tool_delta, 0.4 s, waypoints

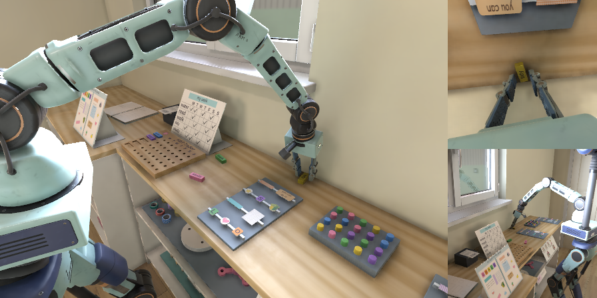R 263 488 724, 22 93 29, -78 0 62, 35. Base. Camera 1281, -1 48 88, 100 2 0

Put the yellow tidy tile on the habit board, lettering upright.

R500500500500500500475 B500500500
